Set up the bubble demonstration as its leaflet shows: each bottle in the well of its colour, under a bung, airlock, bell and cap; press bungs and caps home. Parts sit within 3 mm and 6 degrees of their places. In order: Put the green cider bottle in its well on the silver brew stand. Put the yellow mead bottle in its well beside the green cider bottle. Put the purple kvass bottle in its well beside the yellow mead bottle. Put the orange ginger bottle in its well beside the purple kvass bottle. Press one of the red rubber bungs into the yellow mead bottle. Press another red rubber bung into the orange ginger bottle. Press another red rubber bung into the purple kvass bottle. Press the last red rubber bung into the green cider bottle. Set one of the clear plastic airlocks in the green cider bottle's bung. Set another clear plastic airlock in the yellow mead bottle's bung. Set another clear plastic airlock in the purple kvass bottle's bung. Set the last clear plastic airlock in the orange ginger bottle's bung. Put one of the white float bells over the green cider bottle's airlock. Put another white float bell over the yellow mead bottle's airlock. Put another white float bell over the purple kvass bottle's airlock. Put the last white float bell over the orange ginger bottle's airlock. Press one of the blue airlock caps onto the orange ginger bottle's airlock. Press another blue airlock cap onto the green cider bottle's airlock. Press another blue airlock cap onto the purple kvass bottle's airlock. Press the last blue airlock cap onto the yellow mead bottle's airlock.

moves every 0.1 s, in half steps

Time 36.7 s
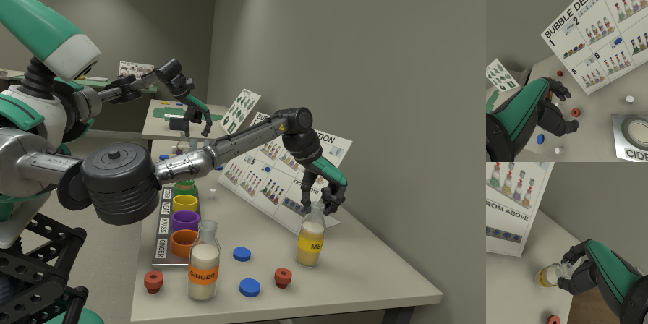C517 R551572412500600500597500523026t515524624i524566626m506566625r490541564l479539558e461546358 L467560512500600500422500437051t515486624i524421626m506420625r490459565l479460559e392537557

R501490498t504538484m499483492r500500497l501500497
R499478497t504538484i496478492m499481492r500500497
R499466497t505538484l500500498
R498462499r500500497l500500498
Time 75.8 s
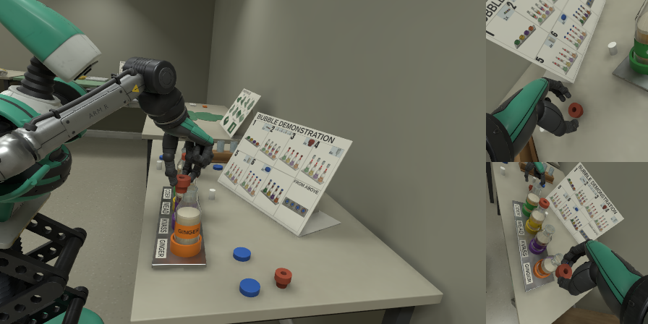C517 R476555400500600500552500586025t515525624i524564625m507566625r490543556l478542551e421545315 L467593530500600500401500511049t515485624i524422625m506421625r490460566l479461559e364551563

R517486565500480500500
R513516543500486500500
R505524517
R501512504
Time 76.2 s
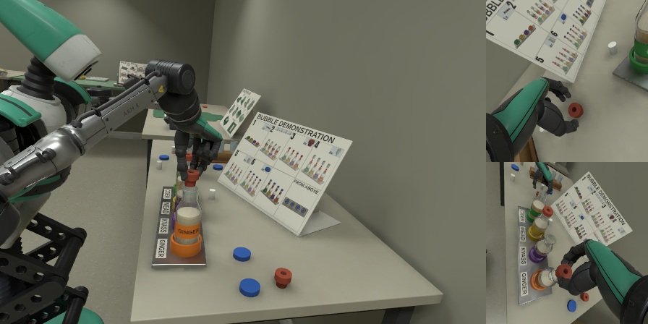C517 R479557408499600499544501590025t515525624i524564625m507566625r490543556l478542551e431544320 L467593531500600500401500511049t515485624i524422625m506421625r490460566l479461559e364551563

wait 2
R500500500
hold
Rt503532488i498485495m499484493
R501502498t504537485i497482494m499481492
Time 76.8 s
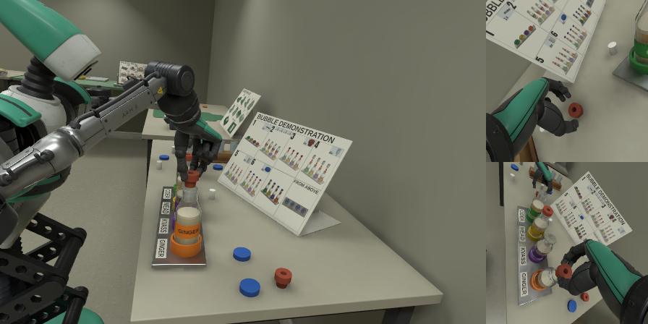C517 R479557408500600499545501590025t515525624i524564625m507566625r490543556l478542551e430544320 L467593530500600500401500511049t515485624i524422625m506421625r490460566l479461559e364551563

R503504499t504537484i497482493
R502510501m498481491
R499514502
R498518499
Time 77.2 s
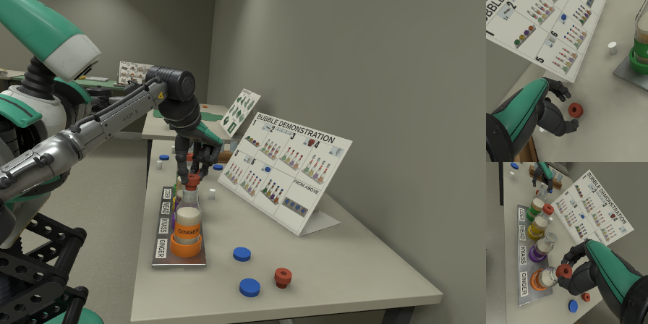C517 R479560408499600500545501589024t516526624i523564625m505566625r490543556l478542551e430545320 L467593530500600500401500511049t515485624i524422625m506421625r490460566l479461559e364551563

R498516499501506498500
R498512499500538500500
R499506497500574500500
R501502498500594500500
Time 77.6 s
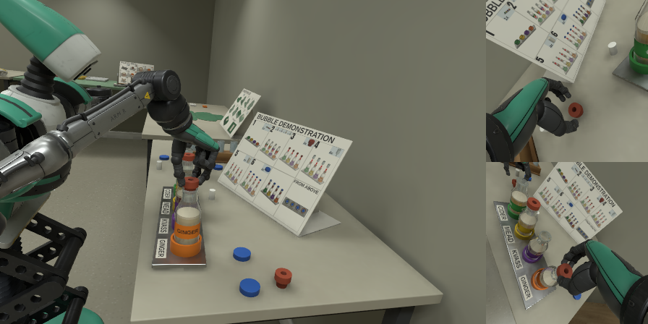C517 R479561408500600500571500570023t517526624i523564625m504565625r490543556l478542551e428545319 L467593531500600500401500511049t515485624i524422625m506421625r490460566l479461559e364551563

R501502498500600500500t501536485i497481493
R500502500500600500500e543480530
R498504499500594500500
R498518499498562499500
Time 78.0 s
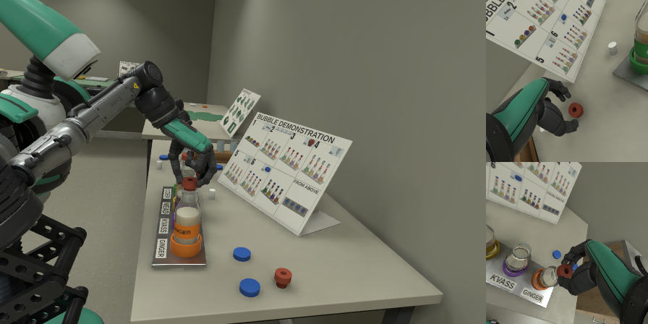C517 R479561408500600501598500518023t516526624i523564625m504565625r490543556l478542551e435542324 L467593531500600500401500511049t515485624i524422625m506421625r490460566l479461559e364550563

R499532497498526499500
R499538497497506501500
R499540497t505536485i498481493
hold
